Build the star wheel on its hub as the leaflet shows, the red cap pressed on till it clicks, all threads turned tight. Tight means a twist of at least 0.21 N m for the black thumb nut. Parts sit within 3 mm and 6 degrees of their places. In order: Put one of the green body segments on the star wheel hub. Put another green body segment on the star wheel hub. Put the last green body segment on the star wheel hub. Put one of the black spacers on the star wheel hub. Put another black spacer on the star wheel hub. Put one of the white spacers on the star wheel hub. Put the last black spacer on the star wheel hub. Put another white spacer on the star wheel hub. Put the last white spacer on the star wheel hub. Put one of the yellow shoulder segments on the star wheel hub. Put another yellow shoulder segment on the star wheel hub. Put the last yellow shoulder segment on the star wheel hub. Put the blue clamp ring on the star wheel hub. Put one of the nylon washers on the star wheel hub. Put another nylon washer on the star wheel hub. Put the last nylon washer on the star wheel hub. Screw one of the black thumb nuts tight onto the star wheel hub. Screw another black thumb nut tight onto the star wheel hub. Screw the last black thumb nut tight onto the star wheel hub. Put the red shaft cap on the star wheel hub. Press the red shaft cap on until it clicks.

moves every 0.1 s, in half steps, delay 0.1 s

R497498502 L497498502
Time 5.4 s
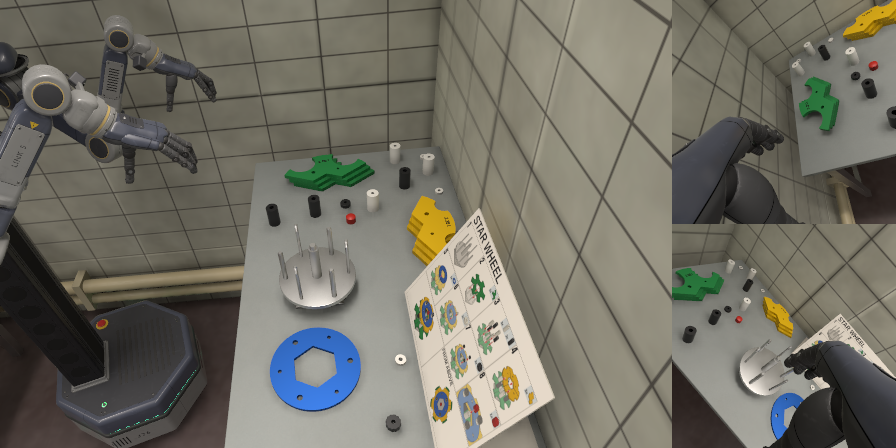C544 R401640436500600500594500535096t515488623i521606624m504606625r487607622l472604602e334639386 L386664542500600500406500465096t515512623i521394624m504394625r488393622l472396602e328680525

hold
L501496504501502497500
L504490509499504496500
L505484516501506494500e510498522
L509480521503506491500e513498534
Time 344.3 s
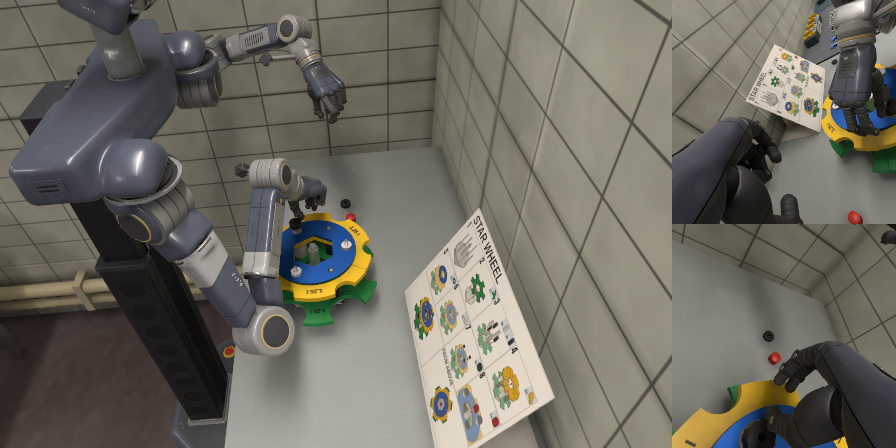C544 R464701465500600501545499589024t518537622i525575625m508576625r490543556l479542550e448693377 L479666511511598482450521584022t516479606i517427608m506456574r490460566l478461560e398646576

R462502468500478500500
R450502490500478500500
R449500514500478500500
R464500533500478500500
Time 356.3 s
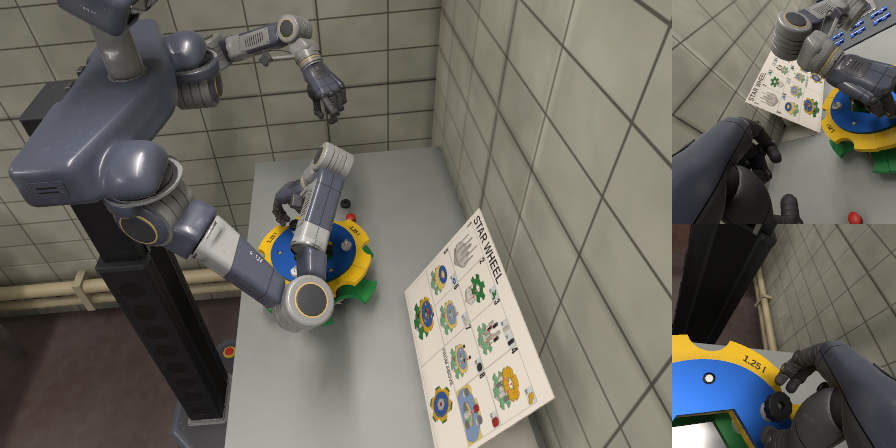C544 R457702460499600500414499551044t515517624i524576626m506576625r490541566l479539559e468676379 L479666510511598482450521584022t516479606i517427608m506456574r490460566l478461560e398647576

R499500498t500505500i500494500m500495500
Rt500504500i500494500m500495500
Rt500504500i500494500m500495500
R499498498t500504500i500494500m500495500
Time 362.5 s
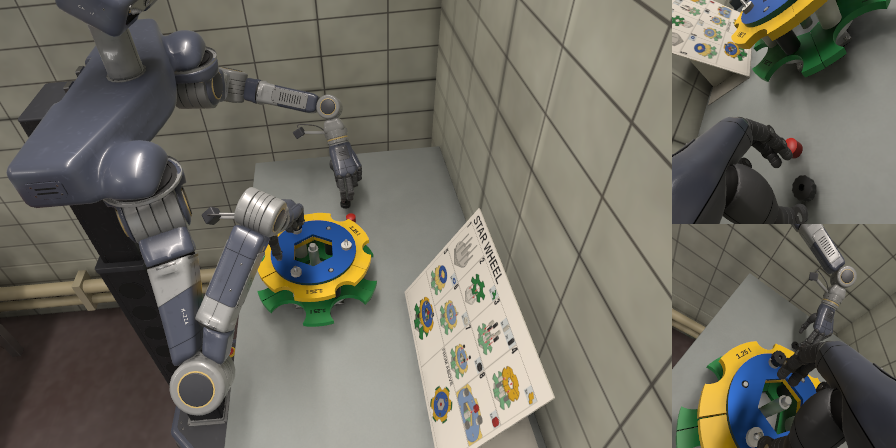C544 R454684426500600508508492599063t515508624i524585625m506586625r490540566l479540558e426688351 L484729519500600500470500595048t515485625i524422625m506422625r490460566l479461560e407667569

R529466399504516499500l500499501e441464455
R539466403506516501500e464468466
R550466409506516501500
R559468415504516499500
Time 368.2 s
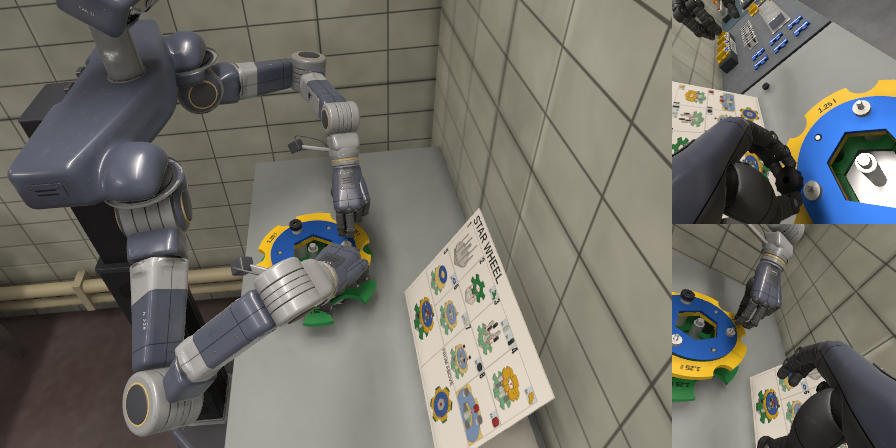C544 R486666379509598519542479588063t515508624i524585625m506586625r490540566l478539559e418672335 L487693444500600501490499599021t515471624i523435625m505436625r490458556l478458551e466648544

hold
L498500501
hold
L498502501
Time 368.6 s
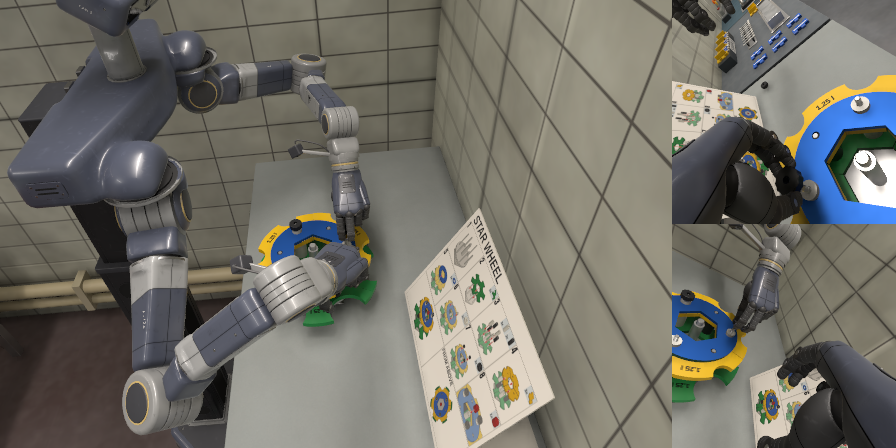C544 R486666380509598519542479589063t515508624i524585625m506586625r490540566l478539559e418672335 L487694444500600500490500600021t515471624i523435625m505436625r490458556l478458551e466650544

L498510504498500501500
L497518507499500503500
L497518507
L498516504
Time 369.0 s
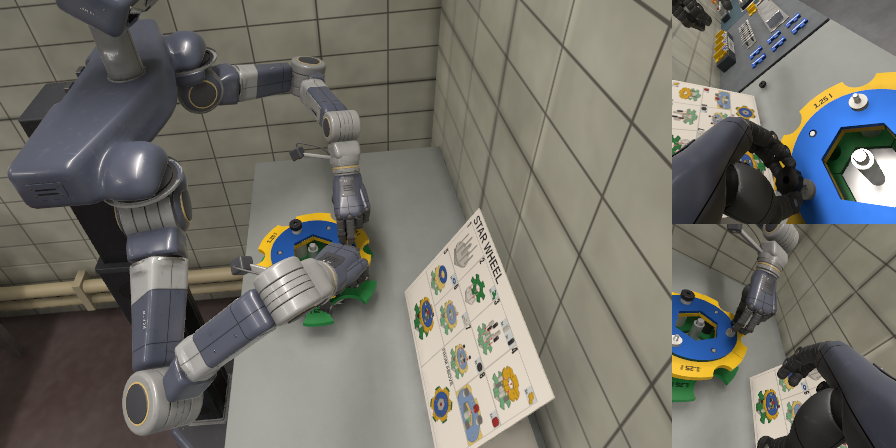C544 R486666380509598519542479588063t515508624i524585625m506586625r490540566l478539559e418672335 L487697444499600500490500600021t515471624i523435625m505436625r490458556l478458551e465652544

L498514501
L498512501
L498510501
L498510501500506500500
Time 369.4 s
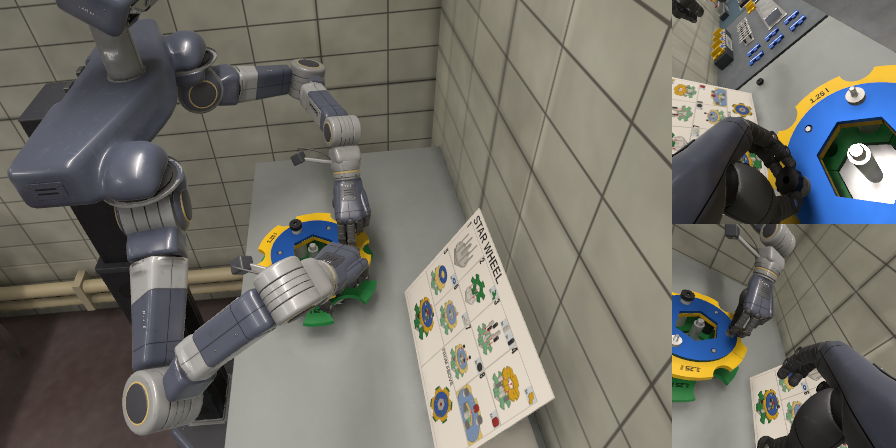C544 R486666380509598519542479588063t515508624i524585625m506586625r490540566l478539559e418672335 L487700444499600500490500600021t515471624i523435625m505436625r490458556l478458551e465654544

L498506501498538501500t501479493m500509497r500499499
L498502501498570501500
L498502501500592500500e533500445
L498502501499604498500
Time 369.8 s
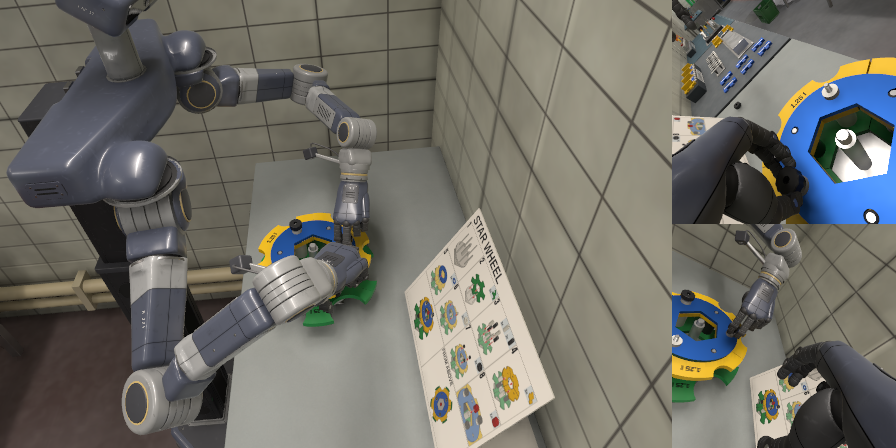C544 R486666380509598519542479588063t515508624i524585625m506586625r490540566l478539559e418672335 L487701444499600500525501597021t515472624i524435625m505437625r490457556l478458551e466656541

L500502500497586499500e536488431
L498502501498544501500
hold
hold
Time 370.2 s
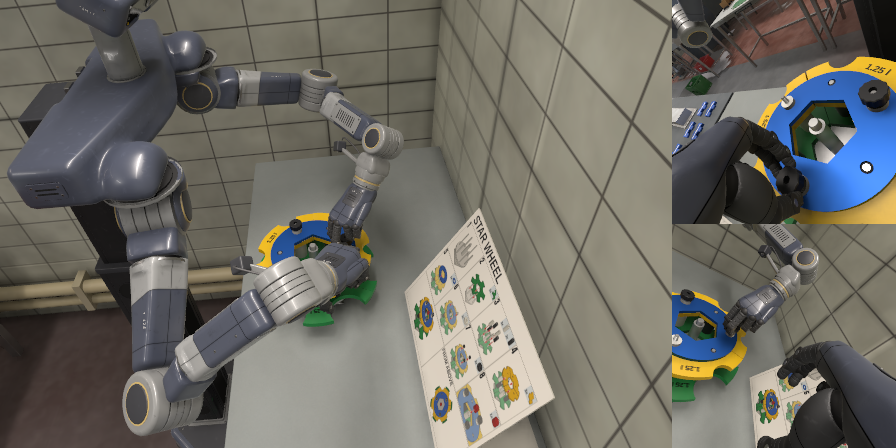C544 R486666380509598519542479588063t515508624i524585625m506586625r490540566l478539559e418672335 L487701444498600499567502574021t516472624i524435625m505437625r490457556l478458551e473654529

hold
Lt501500500i500495500m500496499l501500500
Li499496499m501496499
Li499496499m501496499
Lt500499500i500495500m501496499
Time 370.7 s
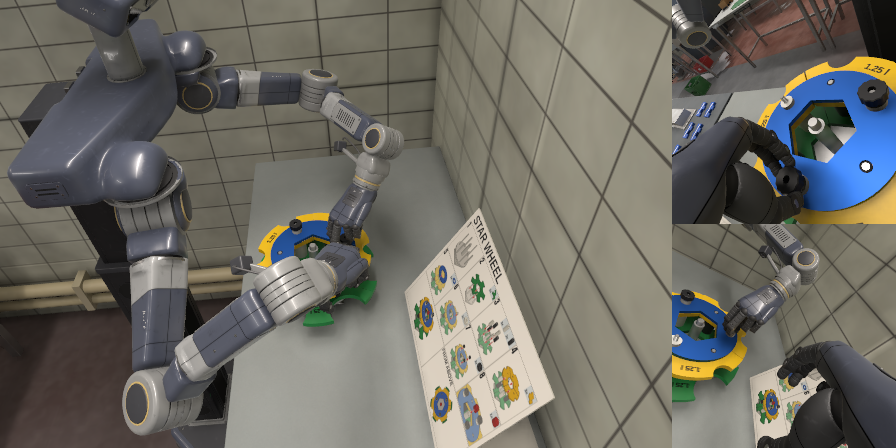C544 R486666380509598519542479588063t515508624i524585625m506586625r490540566l478539559e418672335 L488701444498600499568501574024t516473624i523432625m506434624r490457556l478458551e473654529

Li501492501m500494500
Li502494501m500493501
L498498501m500494502
Li501500500
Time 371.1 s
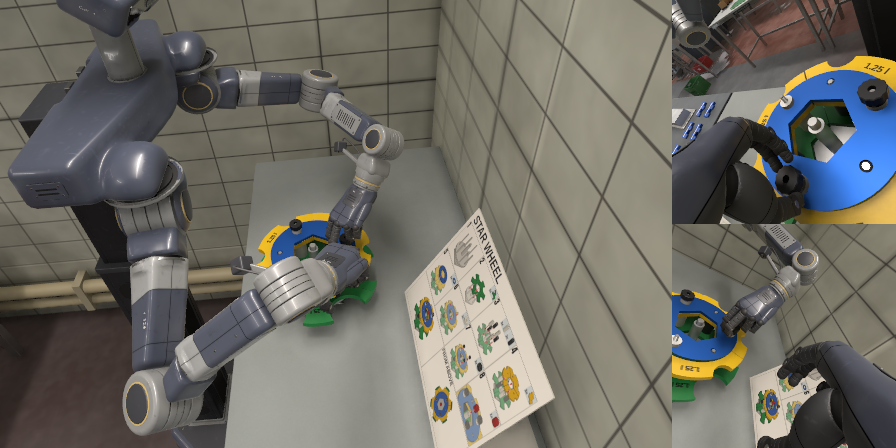C544 R486666380509598519542479588063t515508624i524585625m506586625r490540566l478539559e418672335 L488702444498600500568501574032t516473625i524425625m506428624r490457556l478458551e473654529

hold
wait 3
L498500504
hold
hold
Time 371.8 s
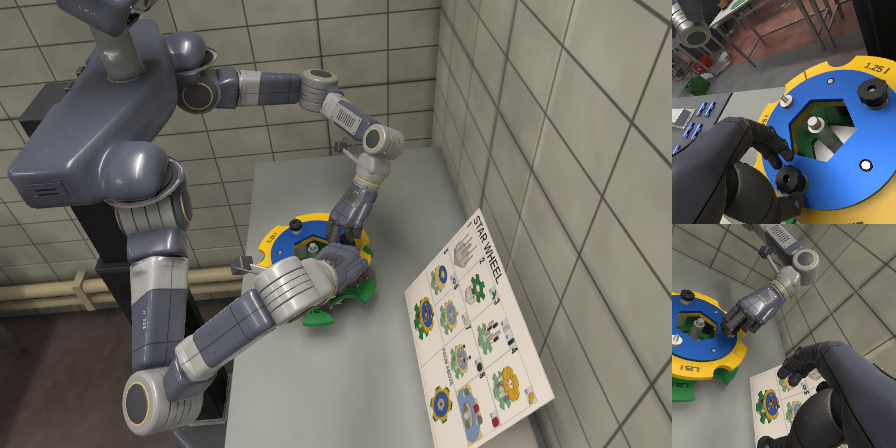C544 R486666380509598519542479588063t515508624i524585625m506586625r490540566l478539559e418672335 L488702444498600499568501574033t516473624i525424626m506425625r490457556l478458551e473654529

hold
L501496483500492500500
L502494463500482500500
L490494459500480500500
L472496465500480500500t499495499
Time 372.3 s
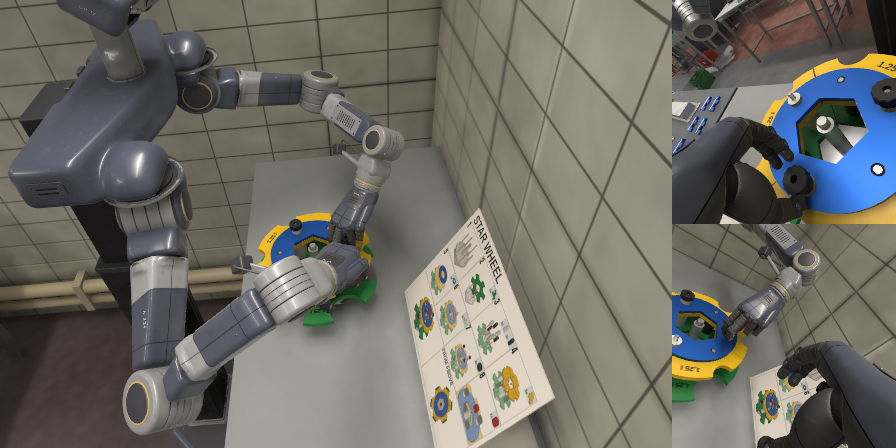C544 R486666380509598519542479589063t515508624i524585625m506586625r490540566l478539559e418672335 L489701441498600500563501578037t517477625i525424626m506425625r490457556l478458551e474654527

L458498484500480500500e493502519
L454498506500480500500
L465500530500478500500
L483502547500478500500
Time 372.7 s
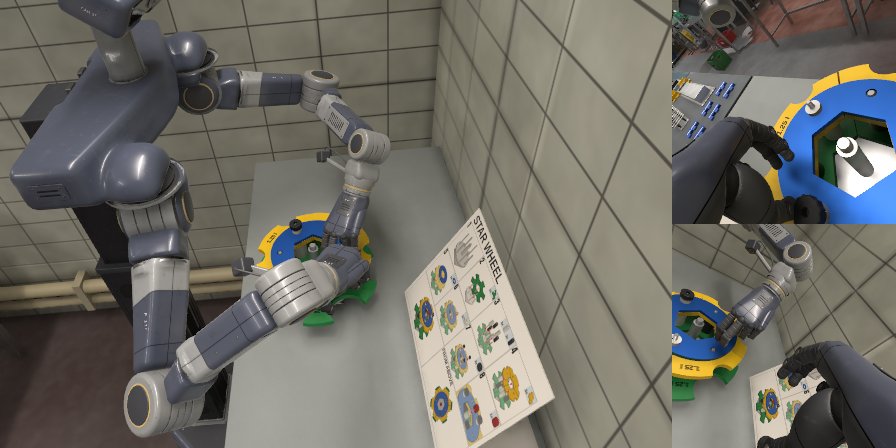C544 R486666379508598519542479588063t515508624i524585625m506586625r490540566l478539559e418672335 L483701436499600500551501586031t507470623i525424626m506425625r490457556l478458551e473654529

L512504547500478500500
L534504533500478500500
L547504510500478500500e497496507
L546502486500478500500e508492490
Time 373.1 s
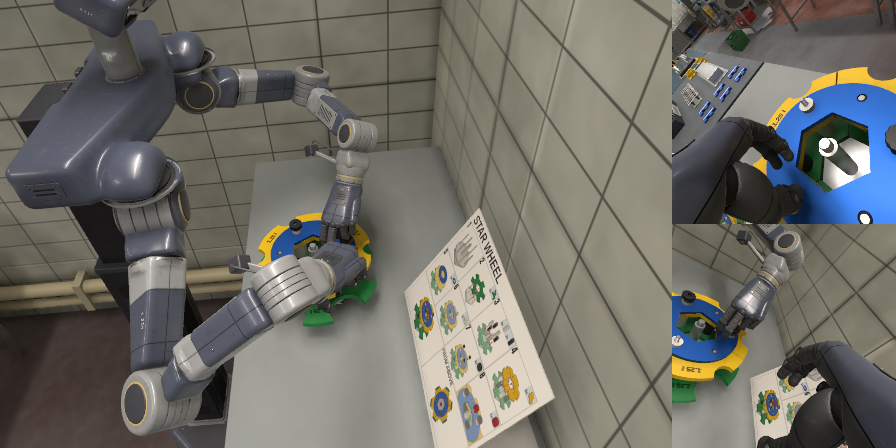C544 R485666380509598519542479589063t515508624i524585625m506586625r490540566l478539559e418672335 L483701444499600499536501593028t519467623i525424626m506425625r490457556l478458551e468655538

L528502467500480500500e513494480
L506500458500480500500e513496477
L482498462499480498500e507496488
L464498474497480499500e501494502
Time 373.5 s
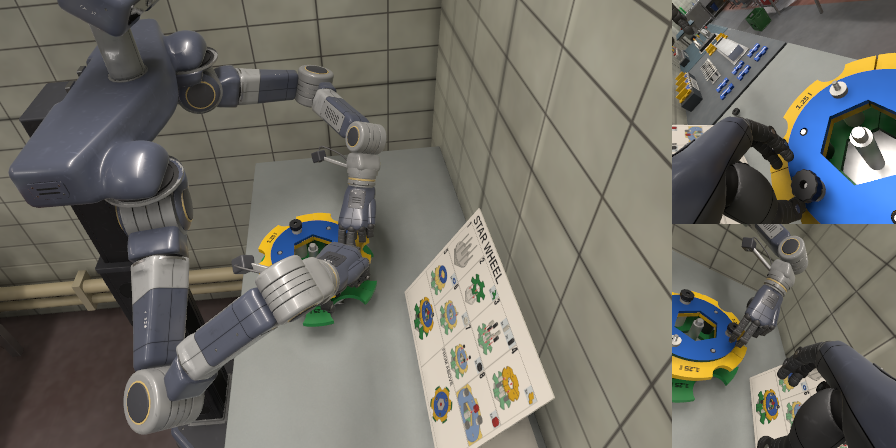C544 R486666380508598519542479589063t515508624i524585625m506586625r490540566l478539559e418672335 L491701439499600500521501598038t514478625i525424626m506425625r490457556l478458551e470654535

L456498498498480501500e492496520
L457500521501480502500e483502533
L474502541501478502500e475502543
R497498507 L499504549500478500500
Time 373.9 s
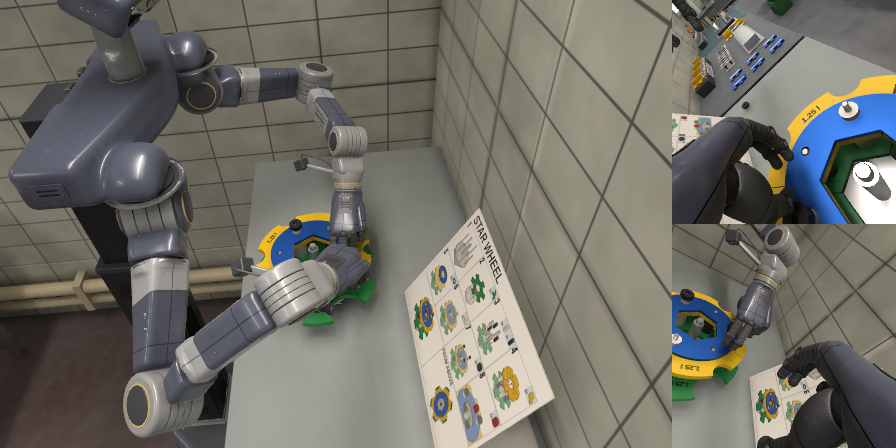C544 R486666379508598519542479588063t515508624i524585625m506586625r490540566l478539559e418672335 L484701436499600499507501600025t512464622i525424626m506425625r490457556l478458551e469653538

L525504541500478500500
L543504525500478500500
L548502500500478500500
L541500478499480498500
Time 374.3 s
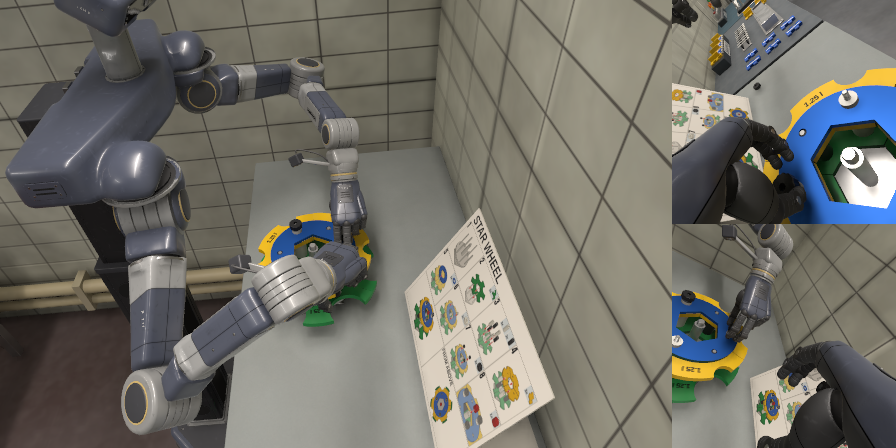C544 R485666380509598519542479589063t515508624i524585625m506586625r490540566l478539559e418672335 L487701444499600499491501600033t520472624i525424626m506425625r490457556l478458551e465653544

L518500462501480497500
L494498458502480499500e522488471
L472498468500480500500e513490484
L457498485498478501500e502500496
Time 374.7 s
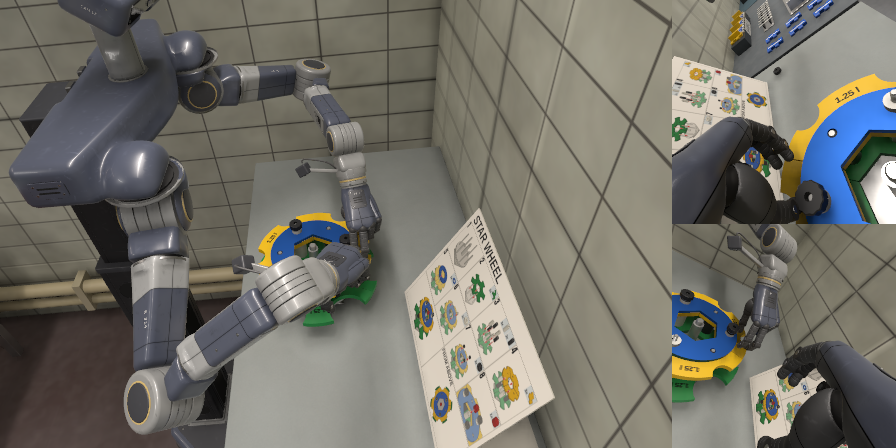C544 R486666380508598519542479589063t515508624i524585625m506586625r490540566l478539559e418672336 L493702438500600499475501597037t510476624i525424626m506425625r490457556l478458551e468652539

L453500509498478501500e492502513
L462502532500478500500
L486504548500478500500
L513504549500478500500
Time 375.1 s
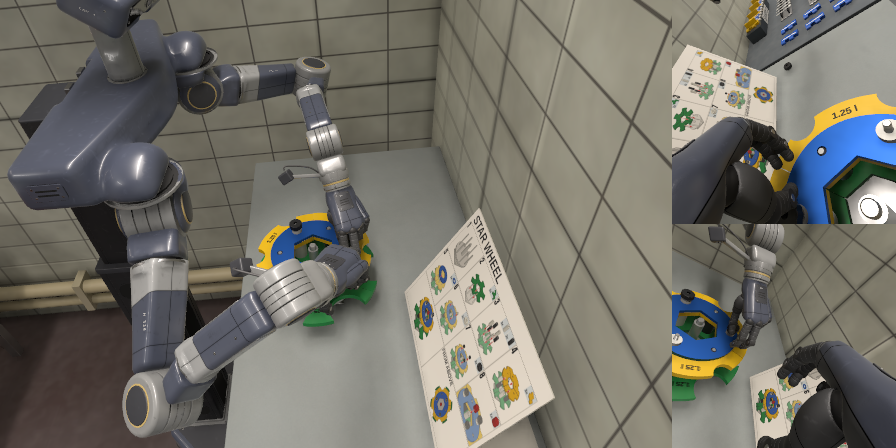C544 R485666379509598519542479588063t515508624i524585625m506586625r490540566l478539559e418672335 L485701437500600498461502592024t517464622i525424626m506425625r490457556l478458551e467652541

L535504535501480502500
L546504515502480499500
L544502490502478499500
L531500470500478500500
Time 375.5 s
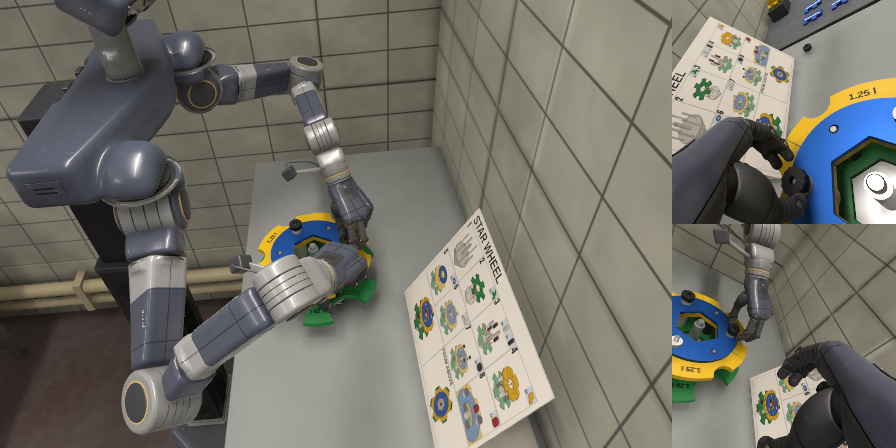C544 R485666380509598519542479589063t515508624i524585625m506586625r490540566l478539559e418672335 L490702445500600498447501585037t518477625i525424626m506425625r490457556l478458551e464653545

L505498461499480498500
L481498464499480498500e519506464
L461498478500480500500
L450500497500480500500
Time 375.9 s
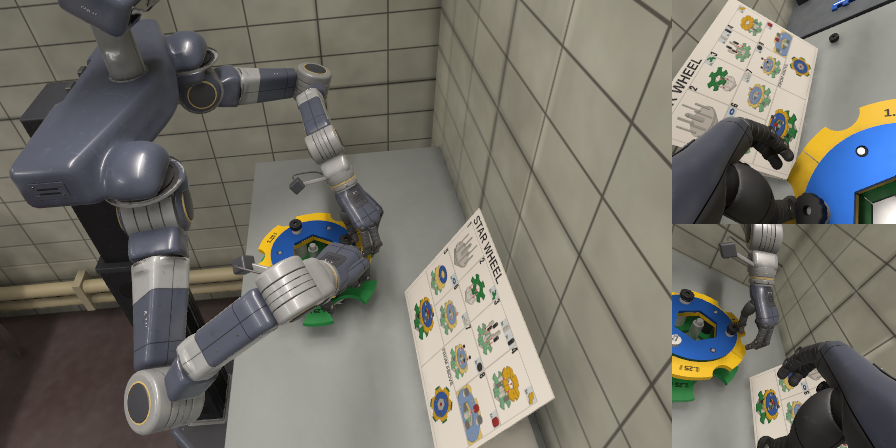C544 R486666380508598519542479589063t515508624i524585625m506586625r490540566l478539559e418672335 L495702438501600499434501576031t508471623i525424626m506425625r490457556l478458551e469654538

L456502520500478500500
L473504542500478500500
L500504550501478502500
L524504547501478502500e488498522
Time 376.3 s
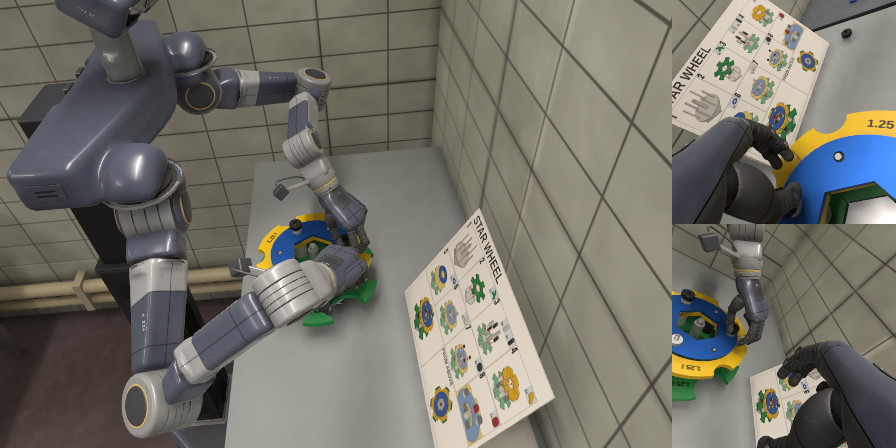C544 R485666379509598519542479588063t515508624i524585625m506586625r490540566l478539559e418672335 L487701440501600498424502565026t519465623i525424626m506425625r490457556l478458551e467657538

L542502527502478499500
L547502505502478499500
L535500480500480500500
L520498465499480498500
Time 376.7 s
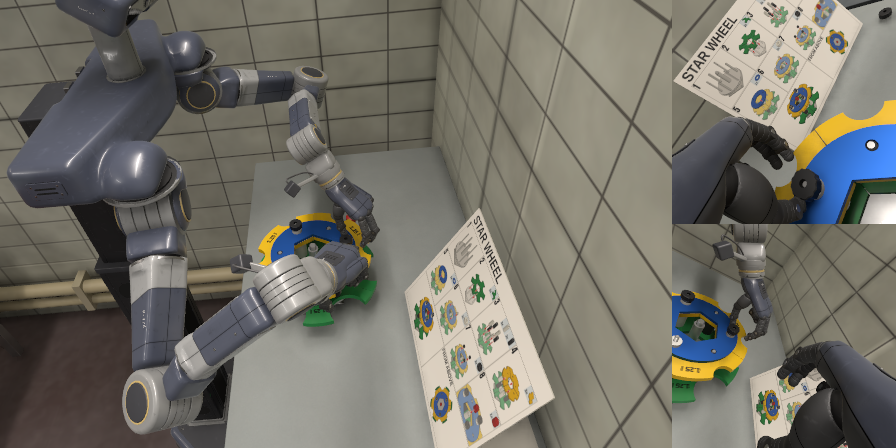C544 R486666380509598519542479589063t515508624i524585625m506586625r490540566l478539559e418672335 L493702446500600499414501552038t515478625i525424626m506425625r490457556l478458551e466658539

L510490465499478498500
L504482473500478500500i499500500
L496474491500480500500
L487472509500480500500i498500500m499499500e510486486
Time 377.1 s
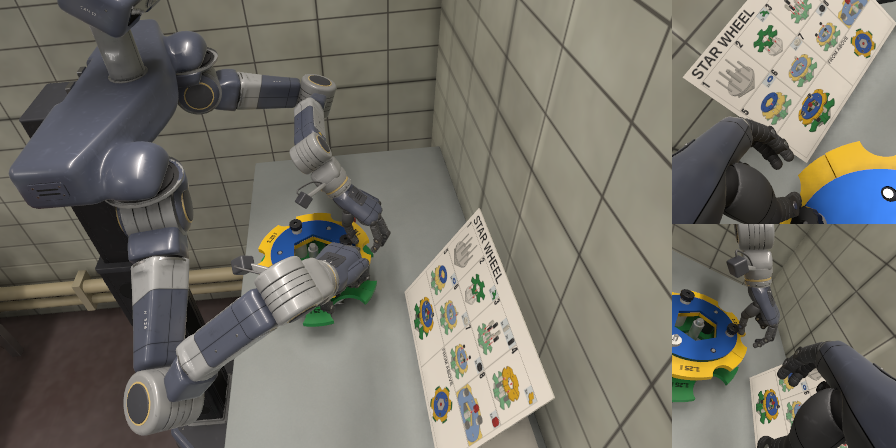C544 R486666380508598519542479588063t515508624i524585625m506586625r490540566l478539559e418672335 L497700439500600499407501538033t515472624i525424626m506425625r490457556l478458551e471658529

L464482526500480500500m498499500
L445494533500480500500i498499500
L450502526500488500500
L466506513
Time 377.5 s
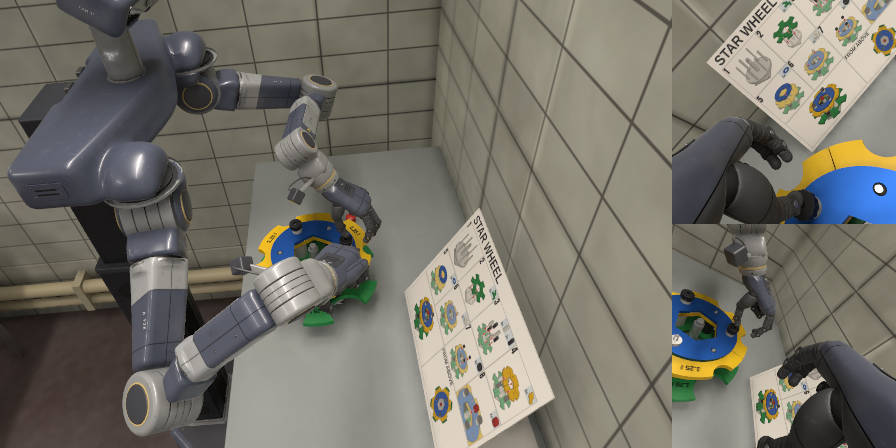C544 R486666380509598519542479588063t515508624i524585625m506586625r490540566l478539559e418672335 L491697443501600499403501524033t515472624i522424625m505424625r490457556l478458551e471658528

L482514505i499500500
L492522503
L501524502e497504502
L504518499
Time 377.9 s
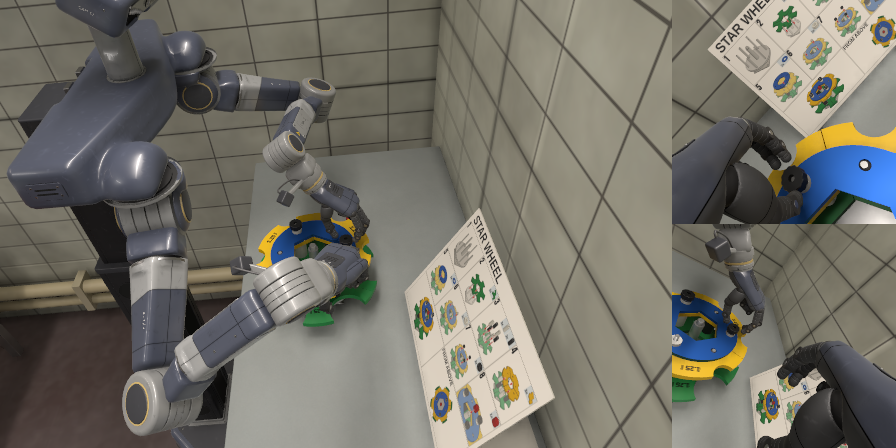C544 R486666380509598519542479588063t515508624i524585625m506586625r490540566l478539559e418672335 L486700445501600499402501522033t515472624i521424625m504424625r490457556l478458551e470661529

L503510501
hold
hold
hold
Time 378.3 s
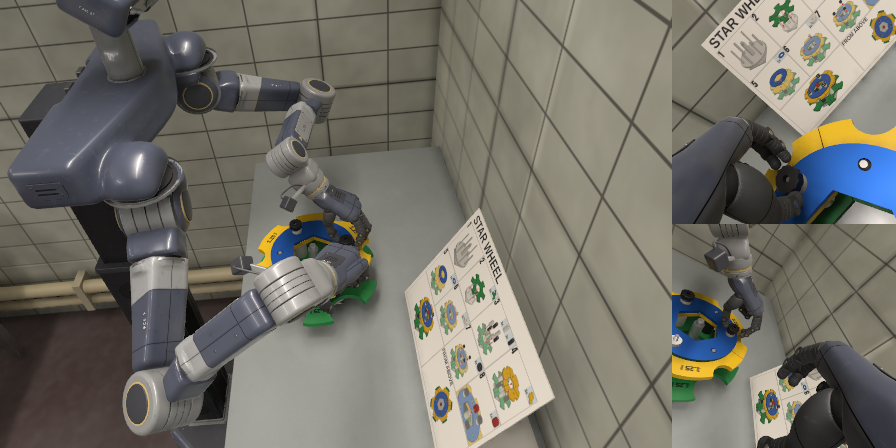C544 R486666380509598519542479588063t515508624i524585625m506586625r490540566l478539559e418672335 L487702445501600499402501522034t515472624i521424625m504424625r490457556l478458551e470661529

L500500500t500502500i503504500m502505500r500502511l500503509
hold
Li502505500m501505500
L498498501t500501500i500505500m500505500r500500502
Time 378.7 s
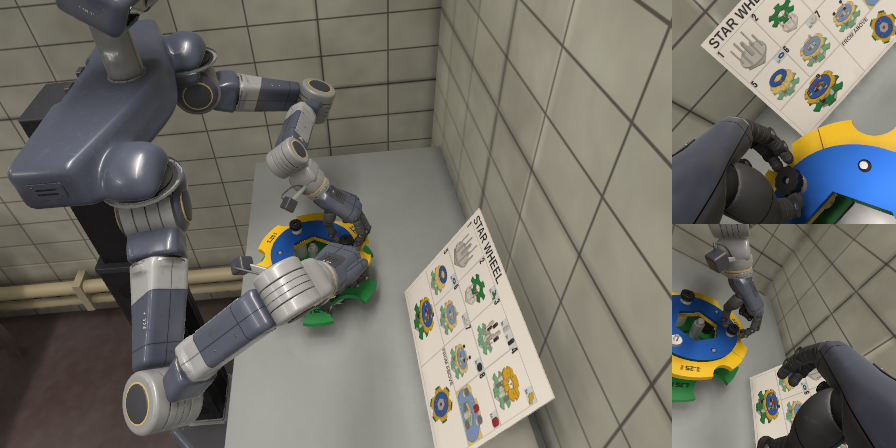C544 R486666380509598519542479588063t515508624i524585625m506586625r490540566l478539559e418672335 L487702444501600499402501522032t515474624i524427626m506428625r490460565l478461559e470661529

Lt500501500i500505500m500505500
Li500505500m500505500
Lt500501500i500505500m500505500
Li500505500m500506500
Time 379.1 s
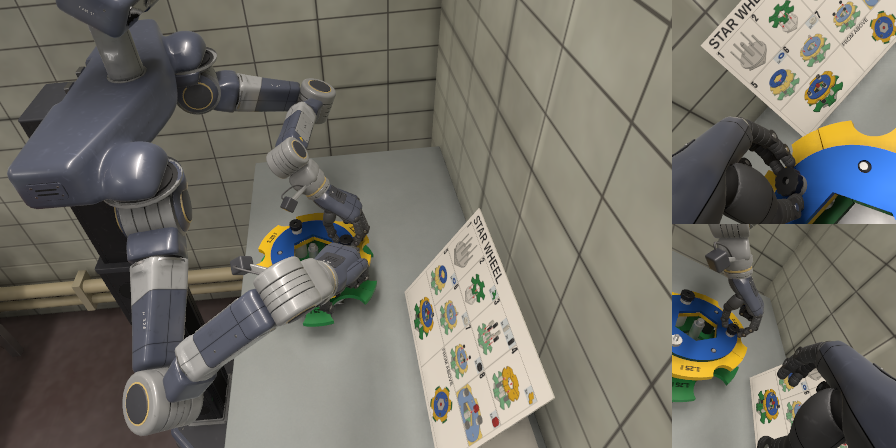C544 R486666380509598519542479588063t515508624i524585625m506586625r490540566l478539559e418672335 L487702444501600499402501522027t515475624i524433626m506433626r490460566l478461560e470661529

Li500506500m500500499
L497500502t501491498i499504498m500505497r500500499l501499499
Lt502476493i498511496m499511495r500500497l501499498
L495500503500506500500t504464485i497517493m499518492l501500497
L497498502502542499500t503471490i498515495m499515494r500500497l501500497
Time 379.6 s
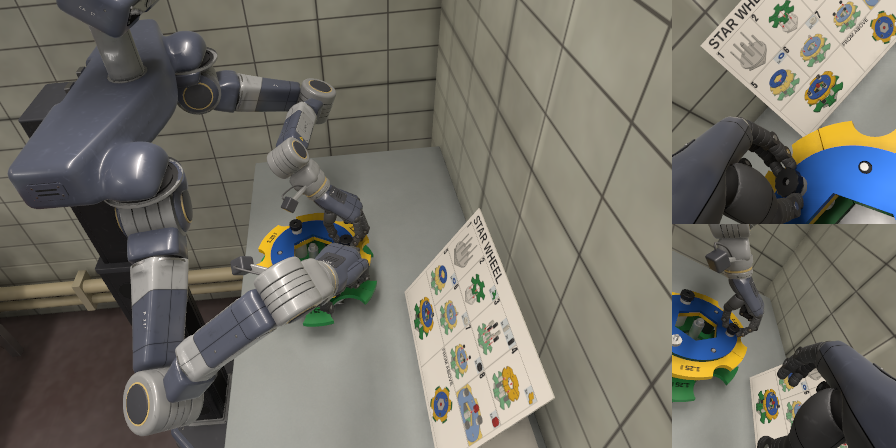C544 R486666380509598519542479588063t515508624i524585625m506586625r490540566l478539559e418672335 L487703444501600499403501522022t515473624i523436625m506435625r490459565l479461559e470661529

L497498502502582499500t502476491i498514495m500514494r500500497e478464576
L497498502499596498500t501475491r500500497l501500498
L496500501499594498500t500471488i498516494m500515493r500500497l500500498e486432562
L496500501499586498500t499467486i497518493m500517492l500500498
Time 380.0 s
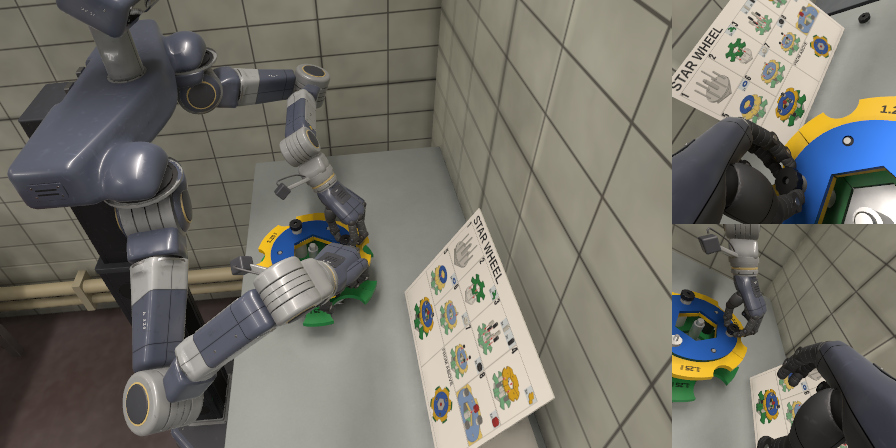C544 R486666380509598519542479588063t515508624i524585625m506586625r490540566l478539559e418672335 L487703444501600500425501566020t519471624i523437625m505437625r490460561l479461555e466655541

L496500501500576500500t499466485i497519493m500518492r500499497l500500498
L496498501500572500500l500499498
L497498502499574498500t497466485r500499498
L496498501499576498500i498519492m501516492r500499498l500499499
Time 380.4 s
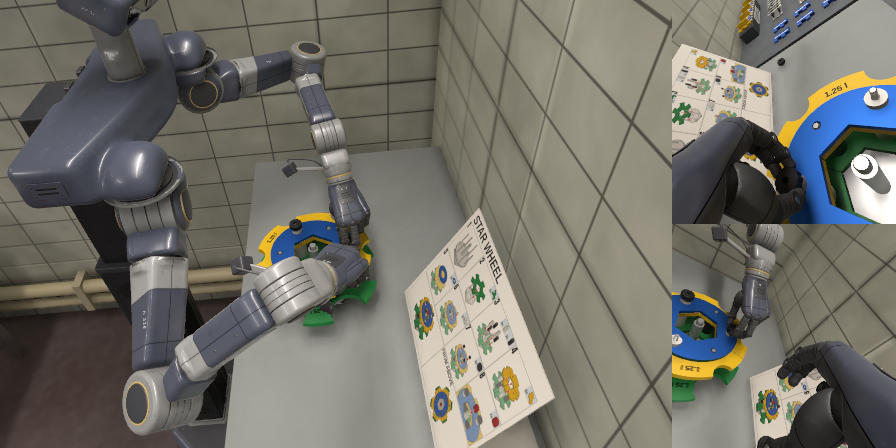C544 R486666380509598519542479588063t515508624i524585625m506586625r490540566l478539559e418672336 L487703444501600500474500597019t520471624i523437625m505438624r490459558l479460553e466643546

L496498501499572498500
L494498499500546500500t494466484r499499499l500499499
hold
L494498502t491465484i498518493m499515493r500499499
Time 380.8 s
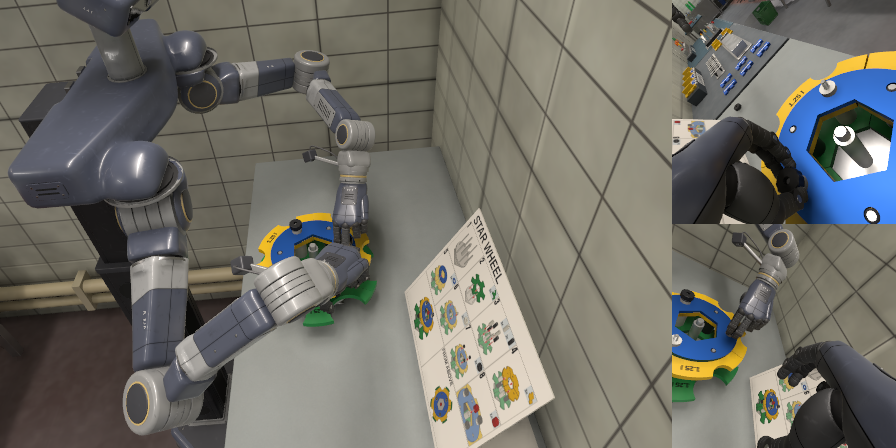C544 R486666380508598519542479588063t515508624i524585625m506586625r490540566l478539559e418672336 L487703444501600499520501598018t522471624i523437625m506439624r490458556l478459551e468648542

L494498502499502498500
hold
L494498502500506500500t490465483
L496498501500532500500
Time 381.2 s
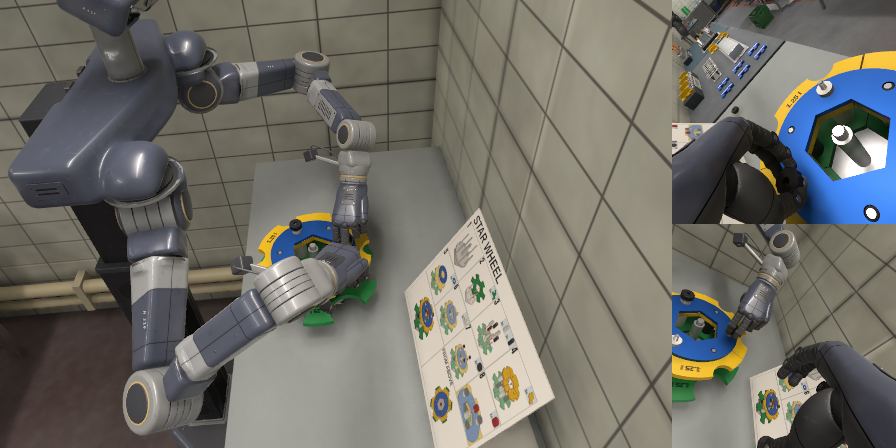C544 R486666380509598519542479588063t515508624i524585625m506586625r490540566l478539559e418672336 L487703444501600499521501598018t521471624i524437625m506438624r490457556l478459551e468648542

L496498501499556498500
L496498501499544498500
Lt489466484m500516492
hold
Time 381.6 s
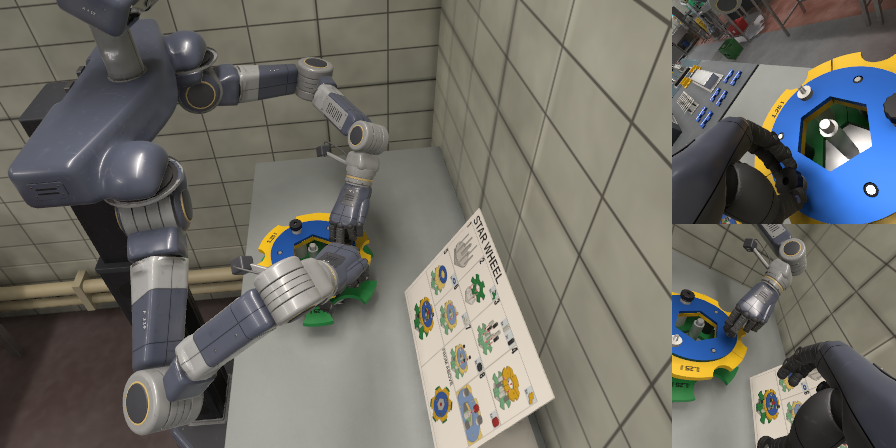C544 R486666380509598519542479588063t515508624i524585625m506586625r490540566l478539559e418672336 L487703444501600498546501589018t521471624i524437625m506438625r490457556l478459551e470650537

hold
L498498501502516499500
L499498503502530499500t488465483i497516493m499515492
L502498503500536500500
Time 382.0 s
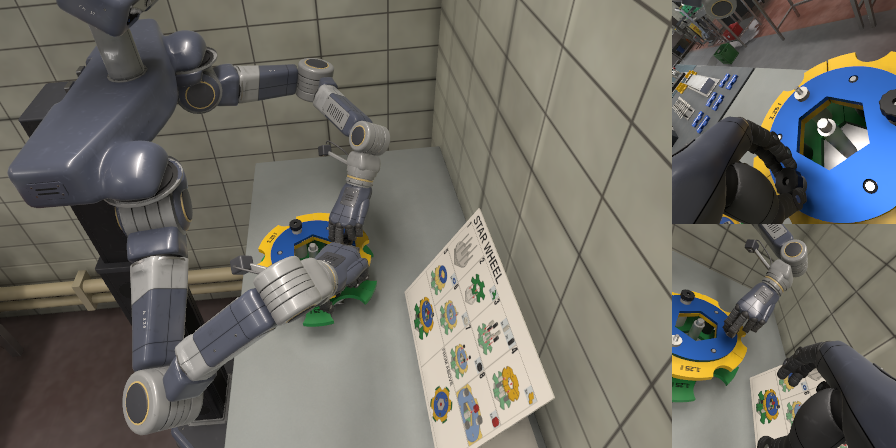C544 R486666380509598519542479588063t515508624i524585625m506586625r490540566l478539559e418672336 L487703444501600498550501586018t521471624i524438625m506438625r490457556l478459551e471650535

L504498502500536500500
L505498504499536498500e517490465
L507498503501534497500
L507498503501522497500t487467484i498520493m501517492
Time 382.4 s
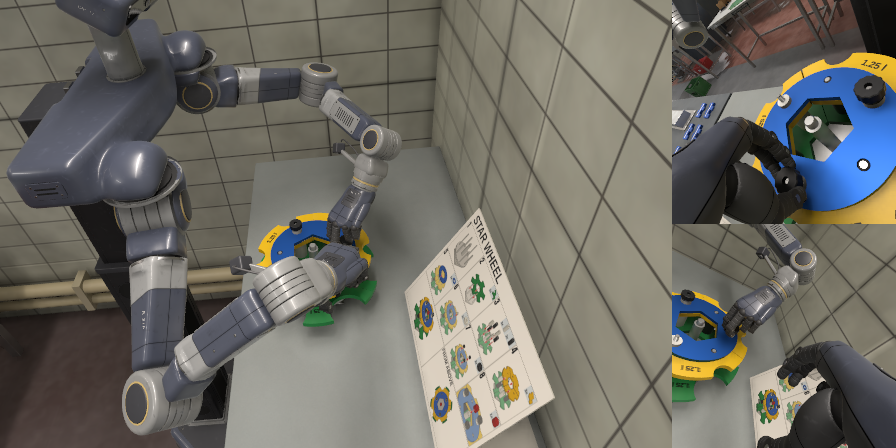C544 R485666380509598519542479588063t515508624i524585625m506586625r490540566l478539559e418672336 L487703444500600498571501571018t521470623i523436625m504438624r490457556l478459551e474650529

hold
hold
hold
R507514488498506501500t500506500i500495500m500495500 L505498504502494499500t493483494i499510497m500509496
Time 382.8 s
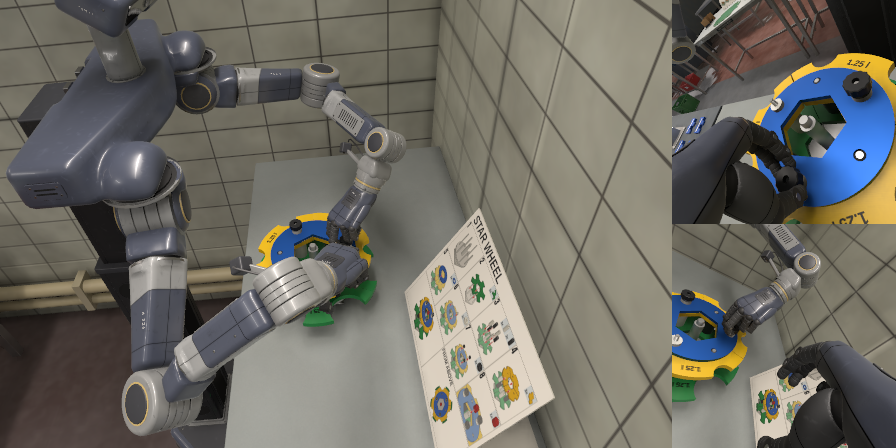C544 R485666380509598519542479588063t515508624i524585625m506586625r490540566l478539559e418672336 L487703444500600498576501565018t523469623i524435625m505437625r490457556l478459551e475649527

R515534471494512502500 L505498504502484499500t500501500i499500500m500501500
R522550454494514502500t500506500i500495500m500495500 L503498505501482497500t500502500i500499500m500499500
R528560444494514502500m500499500e484514508 L503498505499486498500t499503500i500498500m500498500
R531568439493514504500t501513499i499493500m500494499r500500498l501501499e487512506 L502498503500492500500t499503500i500497500m500497500
